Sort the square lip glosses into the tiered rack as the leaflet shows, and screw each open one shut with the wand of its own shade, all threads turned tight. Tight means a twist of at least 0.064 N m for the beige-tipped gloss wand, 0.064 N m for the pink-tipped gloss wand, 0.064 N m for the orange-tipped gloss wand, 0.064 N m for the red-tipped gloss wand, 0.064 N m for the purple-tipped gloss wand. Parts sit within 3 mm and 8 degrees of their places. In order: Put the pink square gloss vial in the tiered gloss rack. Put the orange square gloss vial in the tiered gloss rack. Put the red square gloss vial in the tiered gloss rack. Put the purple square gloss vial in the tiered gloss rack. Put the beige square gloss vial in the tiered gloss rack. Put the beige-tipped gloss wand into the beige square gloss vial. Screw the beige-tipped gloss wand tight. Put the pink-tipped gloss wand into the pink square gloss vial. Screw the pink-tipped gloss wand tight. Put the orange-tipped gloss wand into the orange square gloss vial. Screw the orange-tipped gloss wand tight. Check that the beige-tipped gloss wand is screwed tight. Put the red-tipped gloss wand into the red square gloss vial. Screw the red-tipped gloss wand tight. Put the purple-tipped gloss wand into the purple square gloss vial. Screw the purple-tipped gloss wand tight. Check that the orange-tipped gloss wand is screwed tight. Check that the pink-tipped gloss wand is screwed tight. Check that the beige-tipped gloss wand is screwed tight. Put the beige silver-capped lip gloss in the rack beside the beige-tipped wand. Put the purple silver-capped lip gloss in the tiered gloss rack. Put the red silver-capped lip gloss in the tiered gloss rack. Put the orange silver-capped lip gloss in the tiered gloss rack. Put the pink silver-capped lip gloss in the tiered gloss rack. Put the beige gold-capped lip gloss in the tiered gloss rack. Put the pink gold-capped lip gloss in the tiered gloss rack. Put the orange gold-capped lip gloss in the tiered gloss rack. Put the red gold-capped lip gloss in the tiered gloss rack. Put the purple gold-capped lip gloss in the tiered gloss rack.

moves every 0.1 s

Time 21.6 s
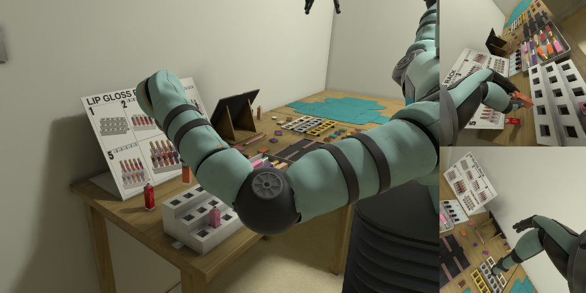C521 R585495541500600500408500540081t513490603i518589604m503589605e670487518 L483576421500600501477501403013t513475604i518450606m504449605e517557345

L526499486501516499500
L526499486501516499500
L526499487501516499500
L526500487501516499500
L525500488500516499500e504504493
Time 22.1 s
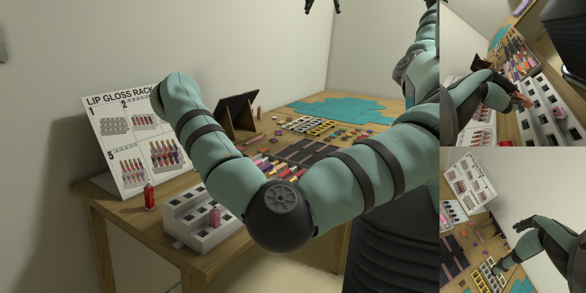C521 R585495541500600500408500540081t513490603i518589604m503589605e670487518 L497576414501600503449503414013t513475604i518450606m504449605e519558338

L522503489500515498500
L518508491500512498500
L512515493500507499500
L507519496
L504521498
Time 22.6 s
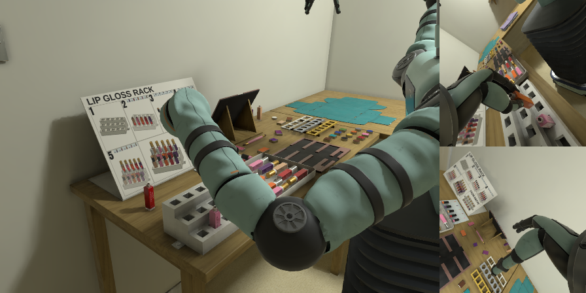C521 R585495541500600500408500540081t513490603i518589604m503589605e670487518 L504584410503600503437504423013t513475604i518450606m504449605e522562335

L503521499
L502516499
L502509499
hold
hold
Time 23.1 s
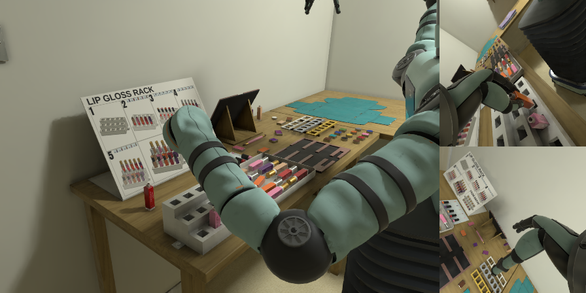C521 R585495541500600500408500540081t513490603i518589604m503589605e670487518 L504591410503600503437504423013t513475604i518450606m504449605e525567334

L501499499
hold
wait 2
L500500500500502500500t503483495i499513495
L500501500499503500500
L500503500
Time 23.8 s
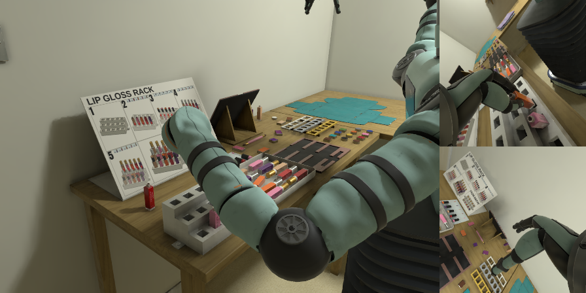C521 R585495541500600500408500540081t513490603i518589604m503589605e670487518 L504591410503600502435503424013t513475605i517450606m504449605e524567335

L501504500
L501504499
L501505499
L501507499
L501508499
